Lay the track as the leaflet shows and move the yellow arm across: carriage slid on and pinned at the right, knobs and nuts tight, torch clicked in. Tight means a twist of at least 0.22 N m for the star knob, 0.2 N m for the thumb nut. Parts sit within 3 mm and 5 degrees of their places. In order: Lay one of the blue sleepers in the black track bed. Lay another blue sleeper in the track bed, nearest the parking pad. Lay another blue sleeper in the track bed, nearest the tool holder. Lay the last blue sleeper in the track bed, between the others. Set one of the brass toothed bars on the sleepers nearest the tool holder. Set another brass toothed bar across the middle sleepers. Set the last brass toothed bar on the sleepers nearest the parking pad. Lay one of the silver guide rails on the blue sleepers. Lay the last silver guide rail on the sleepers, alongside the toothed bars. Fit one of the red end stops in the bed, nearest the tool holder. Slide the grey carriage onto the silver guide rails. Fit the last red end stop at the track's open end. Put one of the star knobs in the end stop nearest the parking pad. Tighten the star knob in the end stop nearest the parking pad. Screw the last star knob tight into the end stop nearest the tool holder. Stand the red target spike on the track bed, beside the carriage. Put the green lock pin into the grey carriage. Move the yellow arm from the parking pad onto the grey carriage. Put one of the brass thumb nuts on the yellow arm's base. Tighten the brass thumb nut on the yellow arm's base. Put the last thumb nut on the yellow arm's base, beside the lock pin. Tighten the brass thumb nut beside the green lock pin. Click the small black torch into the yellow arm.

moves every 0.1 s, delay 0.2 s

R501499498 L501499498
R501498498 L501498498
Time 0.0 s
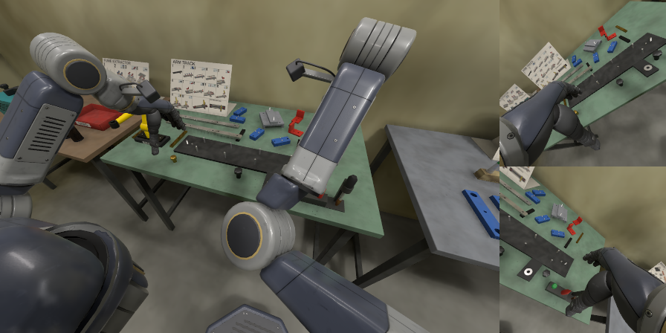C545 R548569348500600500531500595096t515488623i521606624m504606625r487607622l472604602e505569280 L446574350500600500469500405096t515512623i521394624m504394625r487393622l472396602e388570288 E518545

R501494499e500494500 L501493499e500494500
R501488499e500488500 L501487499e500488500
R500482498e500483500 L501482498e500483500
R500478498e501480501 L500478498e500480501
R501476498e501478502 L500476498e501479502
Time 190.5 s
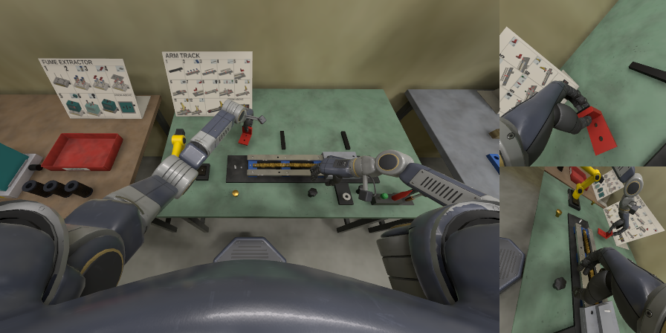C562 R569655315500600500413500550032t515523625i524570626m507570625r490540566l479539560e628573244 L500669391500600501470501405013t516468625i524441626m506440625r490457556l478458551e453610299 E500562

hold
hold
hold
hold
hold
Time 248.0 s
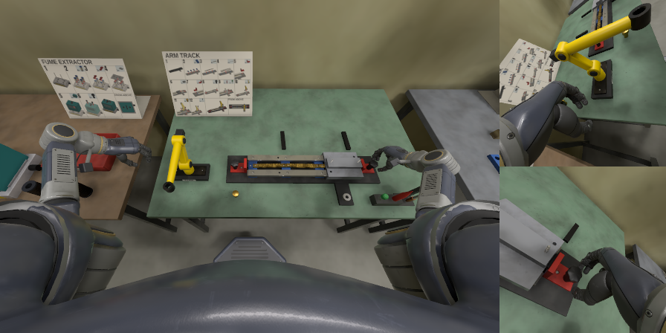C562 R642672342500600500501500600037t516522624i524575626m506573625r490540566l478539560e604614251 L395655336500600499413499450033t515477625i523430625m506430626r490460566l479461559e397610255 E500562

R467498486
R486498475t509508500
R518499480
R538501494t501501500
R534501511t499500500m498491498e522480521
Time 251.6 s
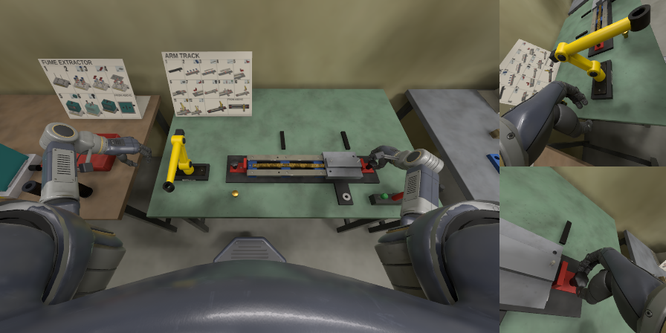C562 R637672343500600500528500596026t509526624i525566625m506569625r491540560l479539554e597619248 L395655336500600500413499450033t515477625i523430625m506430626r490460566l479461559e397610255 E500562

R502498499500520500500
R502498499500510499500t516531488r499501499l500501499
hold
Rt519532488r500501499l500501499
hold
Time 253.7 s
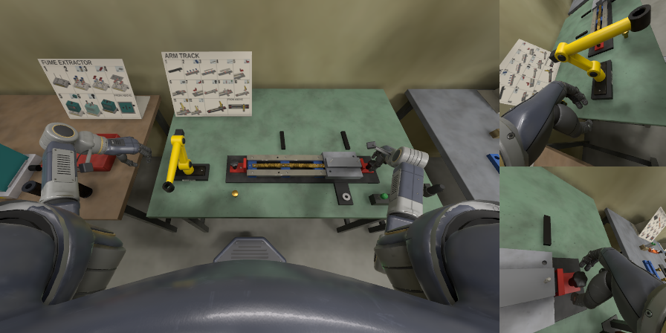C562 R637672343500600500557500582056t514511624i524582625m506582625r490540565l478540558e591622249 L395655336499600499413499450033t515477625i524430625m506430626r490460566l479461559e397610255 E500562

R507484479500483501500l500499501
R509486478500482501500
R509488478500482500500
R508489478500482500500
R508488478500482501500
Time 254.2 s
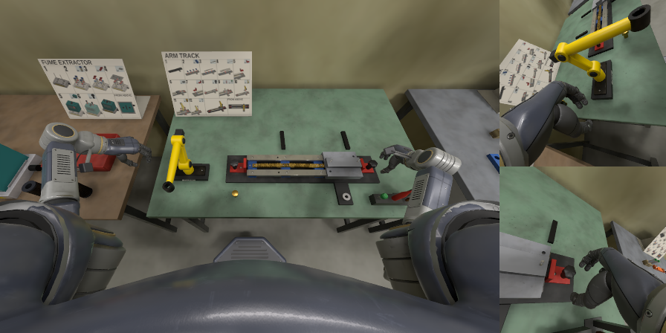C562 R639661335500600500536500593056t515511624i524582625m506582625r490540566l479539559e595620243 L395655336500600500413499450033t515477625i523430625m506430626r490460566l479461559e397610255 E500562

R508488478500482501500
R508489478500482500500
R509489478500482500500
R509488478499482500500e516486493
R508488478499482500500e516485494
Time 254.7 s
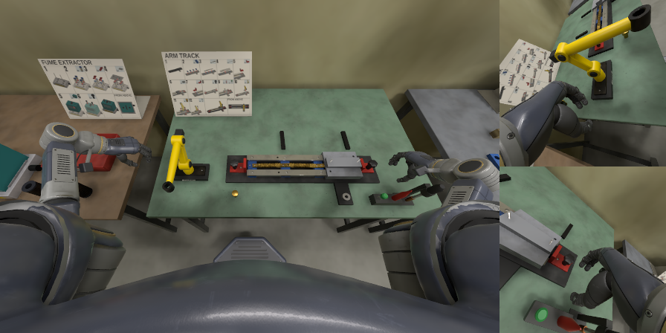C562 R644654323500600500502500600056t515511624i524582625m506582625r490540566l478539560e600616237 L395655336500600499413499450033t515477625i523430625m506430626r490460566l479461559e397610255 E500562

R508489478500482501500e514486496
R508489478500482501500e513486497
R508491478500483500500
R508495479500483500500
R505504484500487500500
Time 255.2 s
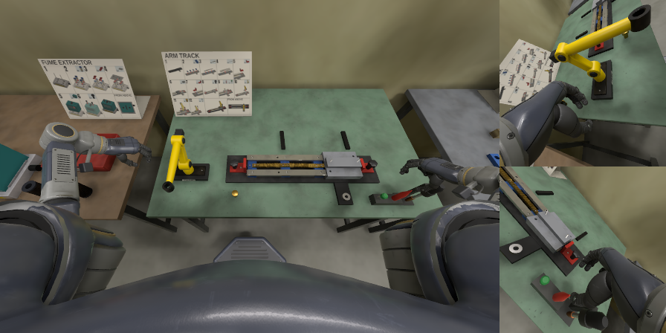C562 R648648312500600500467500595056t515511624i524582625m506582625r490540566l478539560e607609234 L395655336499600500413499450033t515477625i523430625m506430626r490460566l479461559e396610256 E500562

R502514492
R500515497499499500500
R500508499
R499502500500500500500
hold
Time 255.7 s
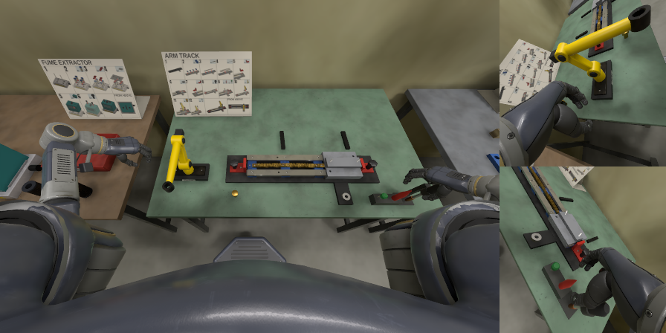C562 R651652305500600500451500587056t515511624i524582625m506582625r490540566l478539560e610607235 L395655336499600500413499450033t515477625i523430625m506430626r490460566l479461559e396610256 E500562

R500499499
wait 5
R499499499
hold
hold
R500499499
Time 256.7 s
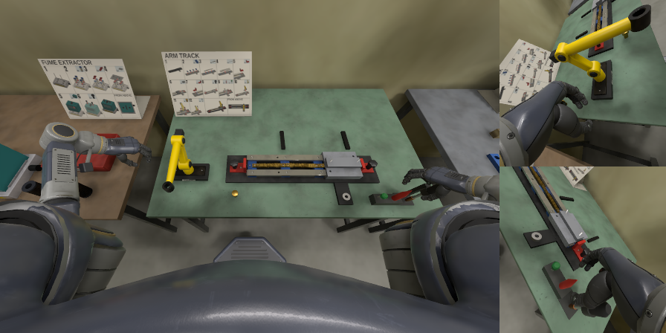C562 R651652305500600500451500587056t515511624i524582625m506582625r490540566l478539560e610607235 L395655336499600499413499450033t515477625i523430625m506430626r490460566l479461559e396610255 E500562

hold
R500500499t500505500i500496500m500496500
R499506498i500495500m500495500
R499513498500499500500t500505500i500495500m500495500
R499516498t500501500i500500501m500499500
R499517499t500508499i500497500m500496499r500500499l501500499
R500517499t500502500i500498500m500498500r500500499l501500500
R500516499t500506499i500495499m500496499
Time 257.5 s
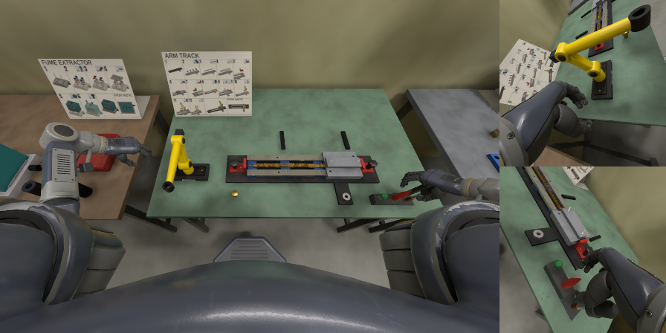C562 R650657305500600500450500587046t515516624i524578625m506577625r490540566l478539560e609608236 L395655336499600500413499450033t515477625i523430625m506430626r490460566l479461559e396610256 E500562

R500516499t500498501i500499500m500500501r500500501
R500515499e500500502
R500509499t500498501
hold
R499499499
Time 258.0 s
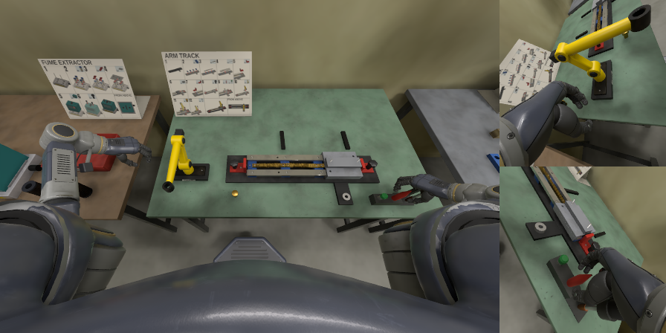C562 R650666305500600500450500587041t515519624i524575625m506575626r490540566l479539559e608609237 L395655336499600500413499450033t515477625i523430625m506430626r490460566l479461559e396610255 E500562

hold
Rt500505500i500496500m500495500
Rt500506500i500495500m500494500
Ri500495500m500494500
Rt500505500i500495500m500494500
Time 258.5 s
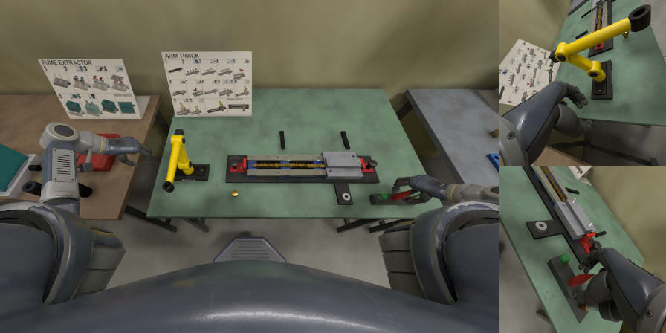C562 R650667305500600500450500587040t515519625i524574625m506574626r490540567l479539559e608609237 L395655336499600500413499450033t515477625i523430625m506430626r490460566l479461559e397610256 E500562

Rt500504500i500495500m500494500
Rt500505500i500495500m500494500
Rt500505500i500495500m500494500
Rt500505500i500495500m500494500
Rt500505500i500495500m500494499
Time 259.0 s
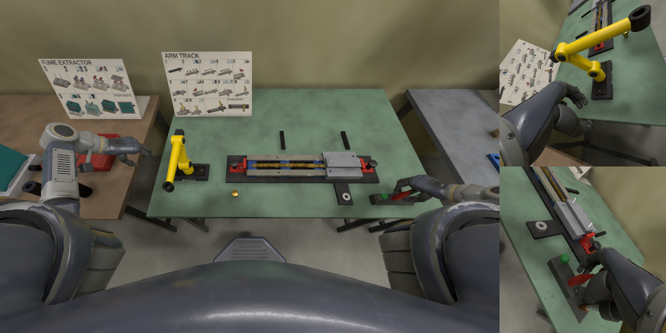C562 R650667305500600500450500587023t515527625i524566625m506564626r490540567l479539559e608609237 L395655336499600499413499450033t515477625i523430625m506430626r490460566l479461559e396610255 E500562

Rt499500500i500495500m500499499
Ri500495500
Rt500504499i500499500m500497499
Rt501513497i499497499m500493498r500500498l500500499
Rt502519495i499495498m500491497r500500497l500500497
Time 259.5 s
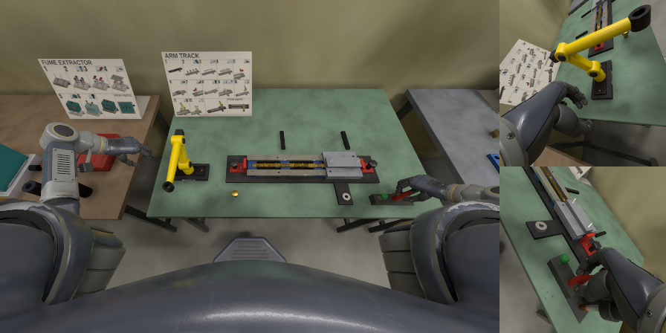C562 R650667305500600500450500587017t515528625i524560626m506562626r490540567l479539559e608609237 L395655336499600500413499450033t515477625i523430625m506430626r490460566l479461559e397610255 E500562

Ri498494497
Rt501516495i499493497m499490496r500500497
R500499499r500500497l501501497
R500494499i499494498
R500488499r500500497
